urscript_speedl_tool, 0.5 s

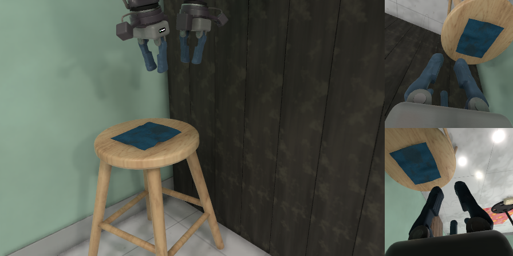R -7 138 795, -11 99 -13, 77 0 -64, 18. L -82 137 704, 11 98 13, -77 0 64, 18. Base. Camera 808, -1 38 93, 100 3 0

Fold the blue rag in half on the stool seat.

speedl(in_tool([0.000, 0.000, 0.000, 0.00, 0.00, 0.00]), a=5) # right
rq_move(190) # right
speedl(in_tool([0.000, 0.000, 0.000, 0.00, 0.00, 0.00]), a=5) # left
rq_move(193) # left
set_base([0.268, 0.026, 0.000])
